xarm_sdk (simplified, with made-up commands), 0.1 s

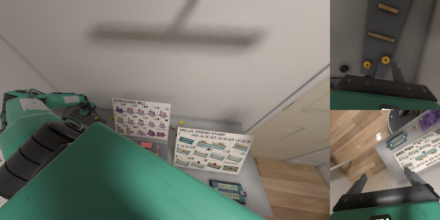R 406 -410 495, 0 0 -100, 0 100 0, 110. L 305 829 51, 0 -1 -100, 98 18 -1, 40. Base. Head 29 52. Camera 119 37 825, 54 30 -78, 48 -88 0
right.set_servo_cartesian([405.8, -410.2, 494.9, 180.0, -0.1, -180.0])
right.set_gripper_position(850)
left.set_servo_cartesian([305.0, 828.9, 51.4, -179.7, 0.3, 100.5])
left.set_gripper_position(309)
base.move(0.0, 0.0, 0.0)
head.move(28.7, 51.6)

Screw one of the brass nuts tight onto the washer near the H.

right.set_servo_cartesian([406.2, -409.9, 494.9, 180.0, -0.1, -180.0])
left.set_servo_cartesian([304.9, 829.7, 45.1, -179.7, 0.2, 100.5])
base.move(0.2, 0.1, 0.0)
